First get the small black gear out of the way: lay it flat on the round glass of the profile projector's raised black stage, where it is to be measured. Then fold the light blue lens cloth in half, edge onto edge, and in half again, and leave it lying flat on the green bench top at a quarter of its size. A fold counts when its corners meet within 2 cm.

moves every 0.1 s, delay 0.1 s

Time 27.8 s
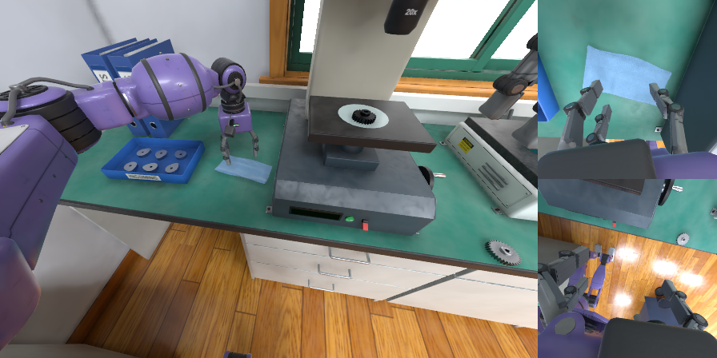C548 R582524289500600500599500483128e632498230 L478598372501600501600498509082e413536316

L499498497500526501500
L499499498500520501500
L499499499500514501500
L500500499500508501500
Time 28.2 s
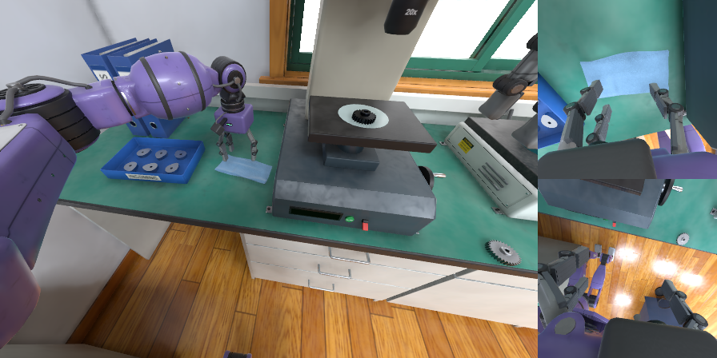C548 R582524289500600500599500483128e632498230 L478598371501600500596499473082e413536316

L500500500500503500500
L500500500
hold
L500500500500500500466
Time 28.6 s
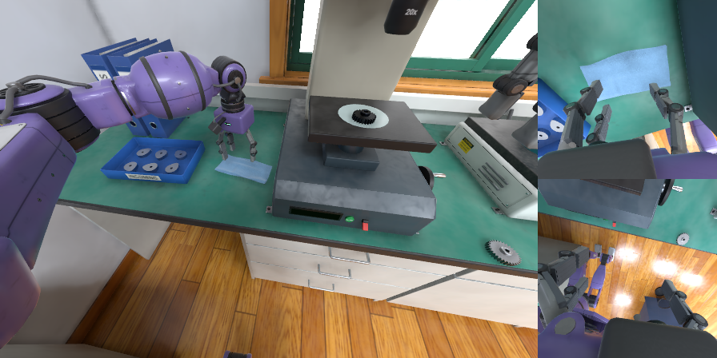C548 R582524289500600500599500483128e632498230 L478598370500600500593500463082e413536316

L501507501
L502517503500499500500
L502526505500498500500
L502529505500498500500
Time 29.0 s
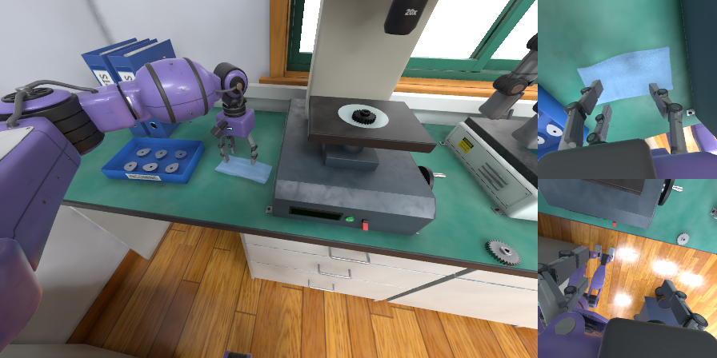C548 R582524289500600500599500483128e632498230 L478602371500600500593500464075e414538317

L502526503
L501519502
L500511500
L500504500
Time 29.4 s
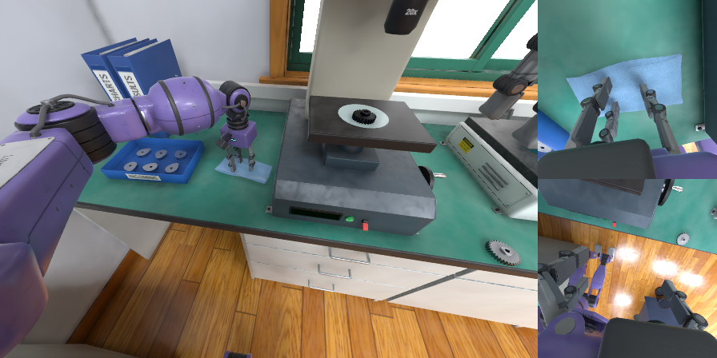C548 R582524289500600500599500483128e632498230 L479612373500600500594500465048e416543317

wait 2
L500503500500500500490
L500504500500500500490
L500504500500500500490
hold
L500505500
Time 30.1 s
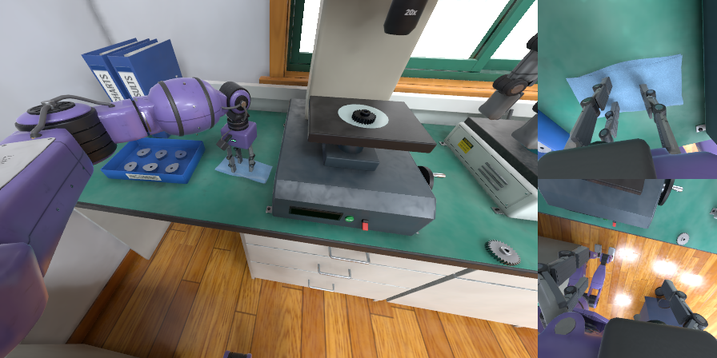C548 R582524289500600500599500483128e632498231 L479612373500600500594500465048e416543317

L499506500499500500490
L499506500499500500490
L499506500500500500490
L500506500500500500490
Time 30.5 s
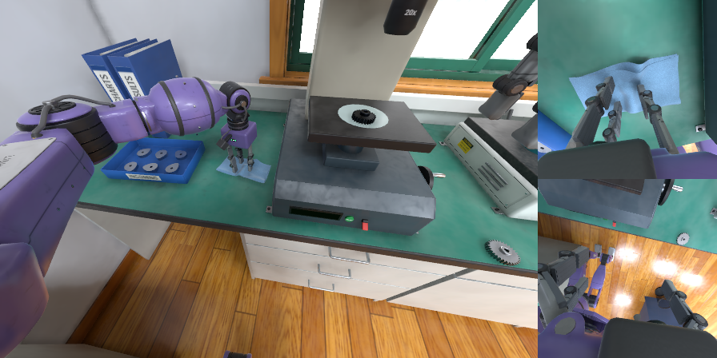C548 R582524289500600500599500483128e632498231 L479612373500600500594500465034e416543317

L500506499499500500490
L500505499499500500490
L499505500500500500490
L499504500500500500493
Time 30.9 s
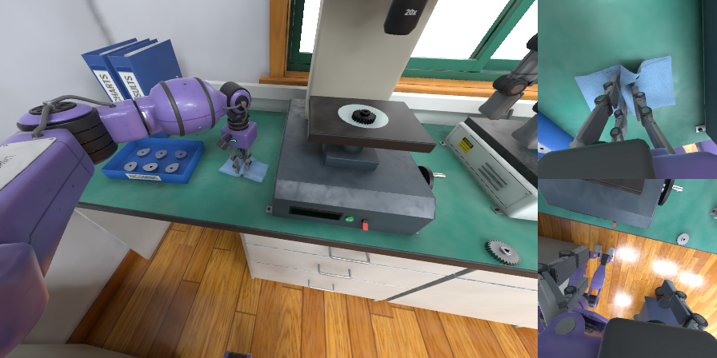C548 R582524289500600500599500483128e632498231 L479613373500600500594500465015e416543317

L499501499500500500497
L500492499
L500481500
L500468501500498499500e498483501
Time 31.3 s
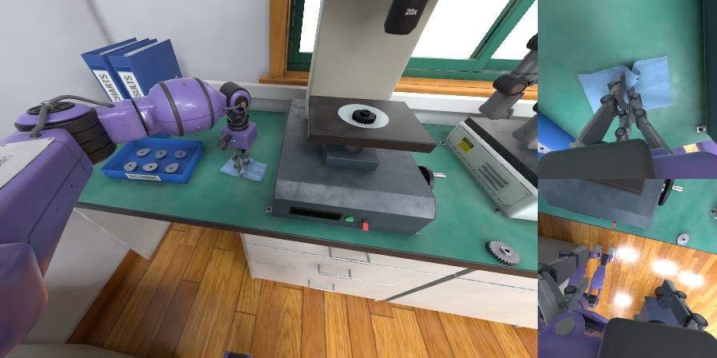C548 R582524289500600500599500483128e632498230 L479612372500600500594500465002e416543317

L500462501500495497500e494479499
L501466503501489493500e491486497
L502476504501483490500e486494493
L502483505502481488500
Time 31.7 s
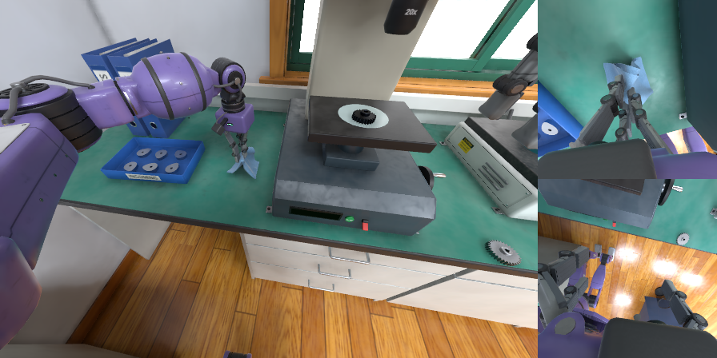C548 R582524289500600500599500483128e632498230 L479597373505600502596495473002e413536316

L502487505502481488500
L502490505502480488500
L503493505502480488500
L503496505502481488500
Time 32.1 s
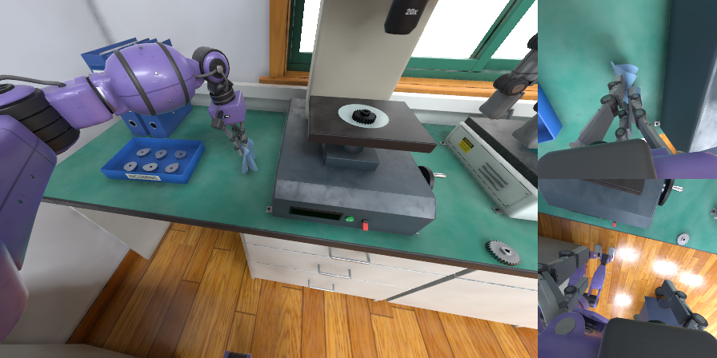C548 R582524289500600500599500483128e632498230 L480591376522597509598478503002e406535312

L502497505502481487500
L502500504502481487500
L503500504502481488500
L503502504502481489500
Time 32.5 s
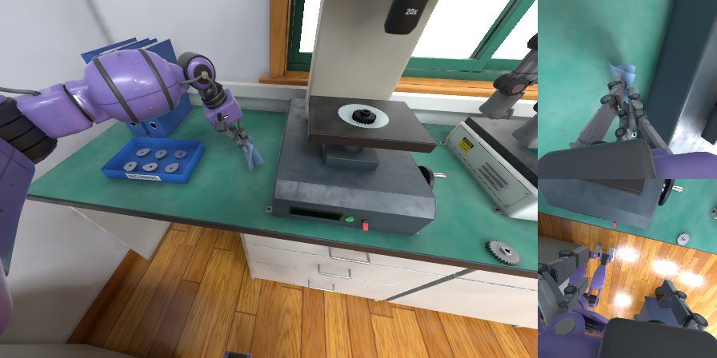C548 R582524289500600500599500483128e632498230 L481589378535591520587460530002e399537307

L503502504502482489500
L502503504502485490500
L500503502502488492500
L493508495501493495500
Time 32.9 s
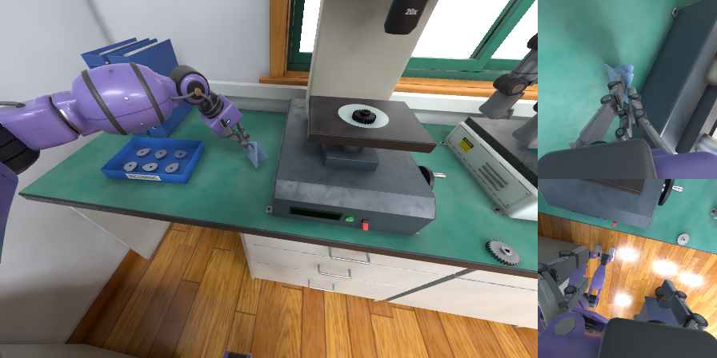C548 R582524289500600500599500483128e632498230 L483590379542584533568446550002e393538303

L486514488
L483517485
L482517484500500500500
L481517484e485492484
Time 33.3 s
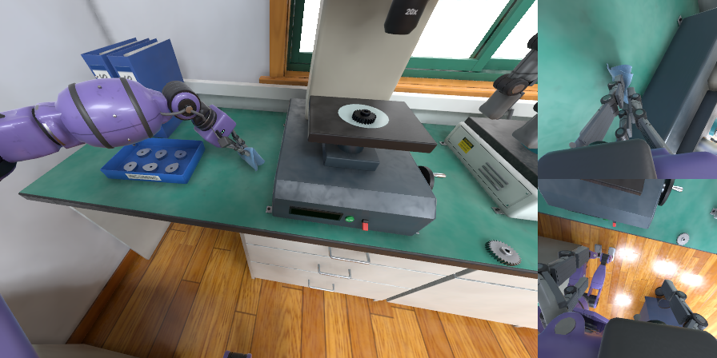C548 R582524289500600500599500483128e633498230 L478596375544582537562443553002e387539297

L481517484
L481516484
L481516483
L481515484
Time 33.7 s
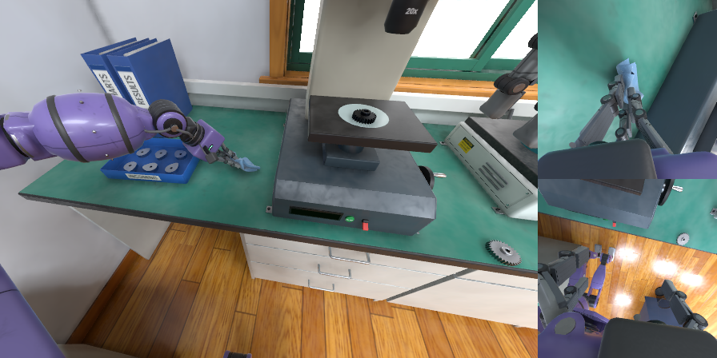C548 R582524289500600500599500483128e632498230 L469603368544582537562443553002e381535290

L482514485
L485512488
L490509490
L494505495
